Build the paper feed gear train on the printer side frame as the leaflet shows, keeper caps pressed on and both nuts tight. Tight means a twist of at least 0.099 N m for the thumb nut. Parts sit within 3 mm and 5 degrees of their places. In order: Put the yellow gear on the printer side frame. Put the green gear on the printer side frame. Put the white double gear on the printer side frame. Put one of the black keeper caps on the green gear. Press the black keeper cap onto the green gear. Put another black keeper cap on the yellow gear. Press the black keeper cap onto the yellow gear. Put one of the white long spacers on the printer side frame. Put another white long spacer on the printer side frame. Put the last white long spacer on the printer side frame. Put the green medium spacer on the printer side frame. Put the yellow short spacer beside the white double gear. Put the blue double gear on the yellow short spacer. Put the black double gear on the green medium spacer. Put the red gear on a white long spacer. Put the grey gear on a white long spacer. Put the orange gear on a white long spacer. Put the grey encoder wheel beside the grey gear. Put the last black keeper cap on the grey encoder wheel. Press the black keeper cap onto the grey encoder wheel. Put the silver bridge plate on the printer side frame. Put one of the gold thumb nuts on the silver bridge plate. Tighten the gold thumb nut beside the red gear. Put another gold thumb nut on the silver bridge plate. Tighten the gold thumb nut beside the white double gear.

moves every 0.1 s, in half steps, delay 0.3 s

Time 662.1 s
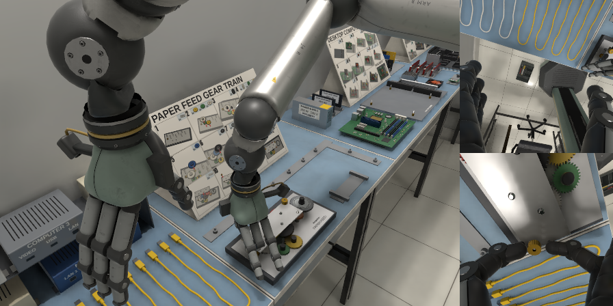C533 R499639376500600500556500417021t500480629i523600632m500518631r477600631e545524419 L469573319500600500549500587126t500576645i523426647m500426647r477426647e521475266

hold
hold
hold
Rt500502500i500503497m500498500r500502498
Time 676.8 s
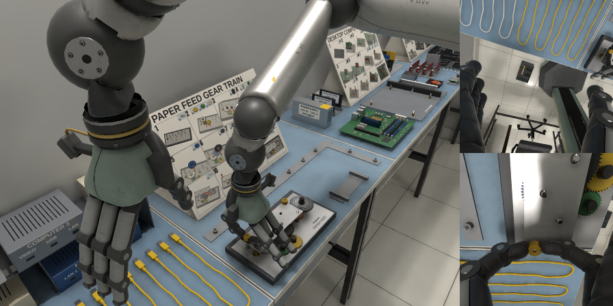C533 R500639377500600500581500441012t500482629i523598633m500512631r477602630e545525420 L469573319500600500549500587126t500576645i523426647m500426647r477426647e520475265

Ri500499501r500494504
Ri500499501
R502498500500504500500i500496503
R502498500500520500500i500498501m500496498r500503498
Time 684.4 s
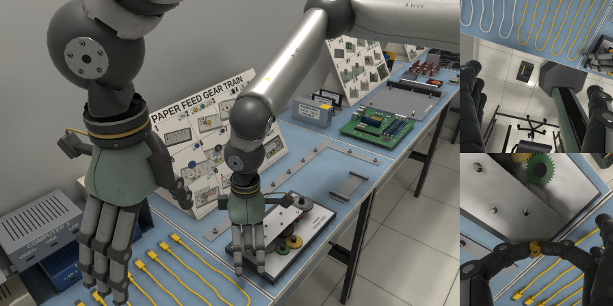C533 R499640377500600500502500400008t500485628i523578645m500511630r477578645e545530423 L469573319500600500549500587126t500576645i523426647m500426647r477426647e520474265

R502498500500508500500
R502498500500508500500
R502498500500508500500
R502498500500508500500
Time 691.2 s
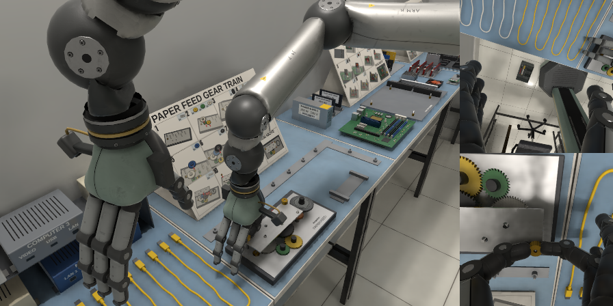C533 R499640377500600500440500420008t500485628i523578645m500511630r477578645e545536425 L469573319500600500549500587126t500576645i523426647m500426647r477426647e519474265

R502498500500508500500
R502498500500508502500
R502498500500508502500
R502498500500508500500
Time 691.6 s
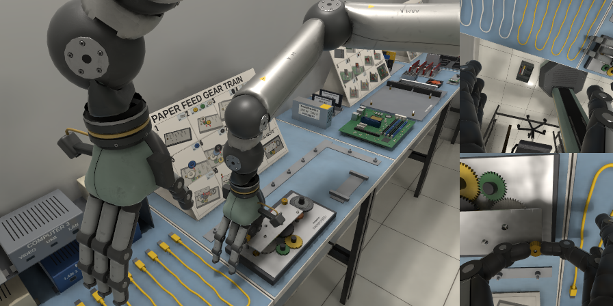C533 R499640376501600500434500424008t500485628i523578645m500511630r477578645e545537425 L469573319500600500549500587126t500576645i523426647m500426647r477426647e519474265

R502498500500508500500
R502498500500508500500
R502498502500508500500
R500498502500508500500
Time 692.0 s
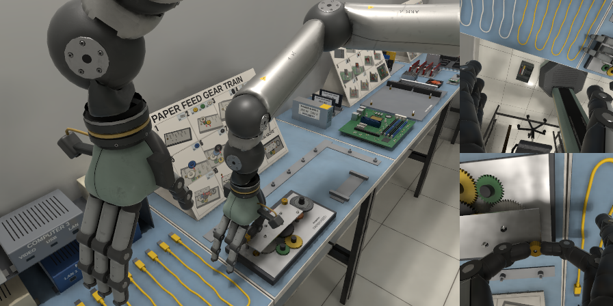C533 R499640376500600500431500428008t500485628i523578645m500511630r477578645e545538426 L469573319500600500549500587126t500576645i523426647m500426647r477426647e519474265

R502498502500508500500
R502498500500508500500
R502498500500508500500
R502498500500508500500
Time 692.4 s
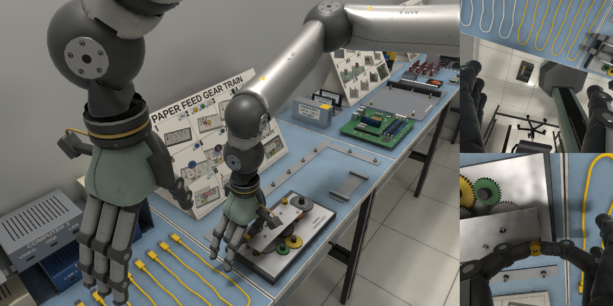C533 R499640377500600500427500432008t500485628i523578645m500511630r477578645e545538426 L469573319500600500549500587126t500576645i523426647m500426647r477426647e519474265

R502498502500508500500
R502498502500508500500
R502498502500508500500
R502498500500508500500
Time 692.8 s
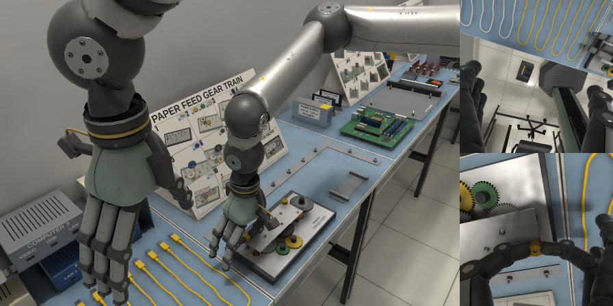C533 R499640377500600499423500436008t500485629i523578645m500511630r477578645e545539426 L469573319500600500549500587126t500576645i523426647m500426647r477426647e519474265

R502498500500508500500
R502498500500508500500
R502498502500508500500
R502498502500508500500
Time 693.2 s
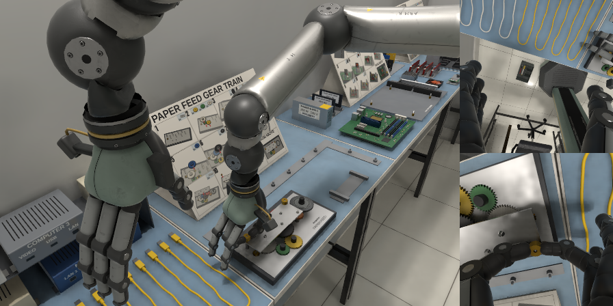C533 R499640377500600500419500441008t500485629i523578645m500511630r477578645e545539426 L469573319500600500549500587126t500576645i523426647m500426647r477426647e519474265

R502498502500508500500e498494494 Le496504504
R502498502500508500500e498488494
R502498502500508500500e498490494
R502498502500508500500e498492492 Le498502506
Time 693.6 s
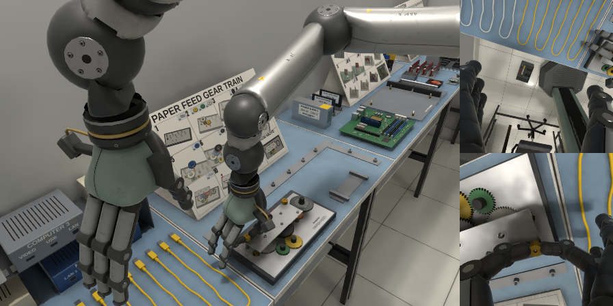C533 R499640377500600499416500446008t500485628i523578645m500511630r477578645e545540426 L469573319500600500549500587126t500576645i523426647m500426647r477426647e519474265

R502500502500508500500e498496496
R502498502500508500500
R502498502500510500500
R502498502500508500500
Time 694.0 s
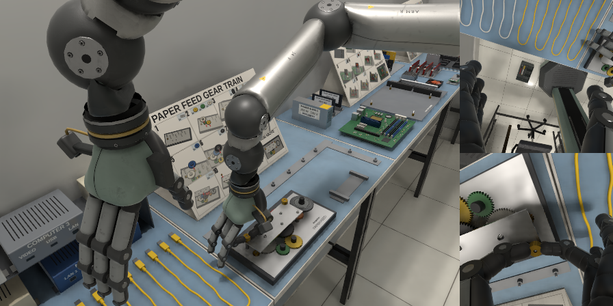C533 R499640377500600500413500451008t500485628i523578645m500511630r477578645e545537425 L469573319500600500549500587126t500576645i523426647m500426647r477426647e519474265

R502498502500508500500
R502498502500508500500
R502498502500508500500
R502498502500508500500
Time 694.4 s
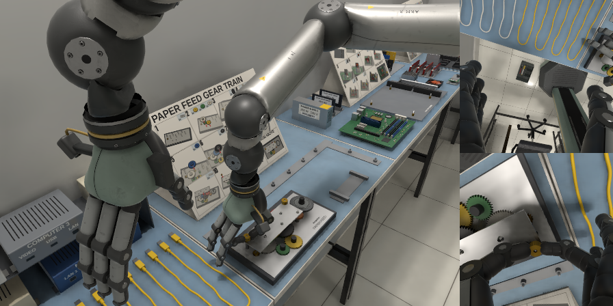C533 R499640377500600499410500457008t500485628i523578645m500511630r477578645e545538426 L469573319500600500549500587126t500576645i523426647m500426647r477426647e519474265

R502498502500510500500
R502500500500508500500
R502500500500504500500
hold
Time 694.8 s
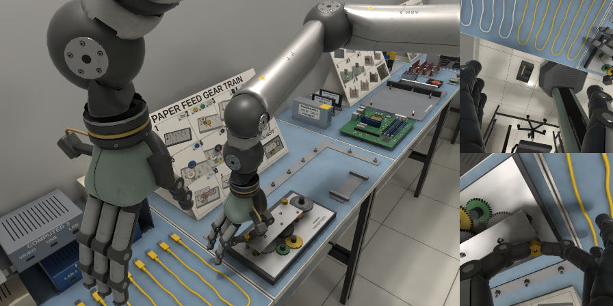C533 R499640377500600499408500461008t500485628i523578645m500511630r477578645e545538426 L469573319500600500549500587126t500576645i523426647m500426647r477426647e519474265

hold
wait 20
R502498502500504500500
R502498502500508500500
R502498502500510500500
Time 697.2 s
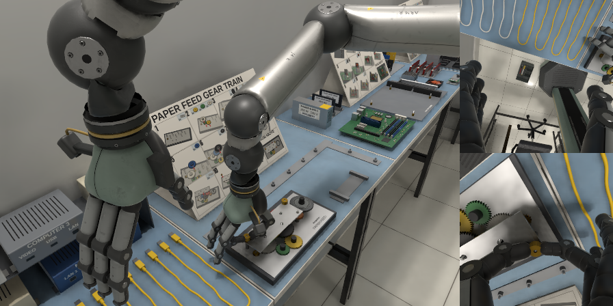C533 R499640377500600499407500464008t500485628i523578645m500511630r477578645e545539426 L469573319500600500549500587126t500576645i523426647m500426647r477426647e519474265

R502498502500510500500
R502498502500508500500
R502498502500508500500
R502498500500508500500
